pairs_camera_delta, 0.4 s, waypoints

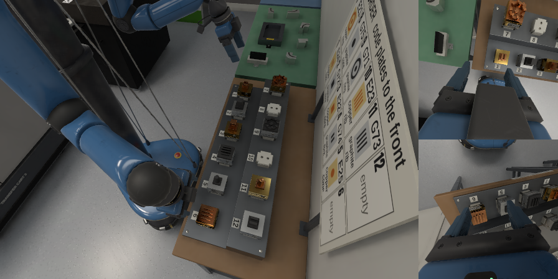R -57 147 592, 20 32 93, 21 -94 28, 80. L 107 -332 837, 47 59 66, -29 81 -52, 80. Base. Camera 685, -7 -56 -83

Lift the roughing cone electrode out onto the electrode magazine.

R: position x=+29 y=-14 z=+10 rotation rx=-4.0 ry=-11.6 rz=-36.3 | L: position x=+0 y=+0 z=+0 | base forward=+0 left=+0 turn_left=+0.0
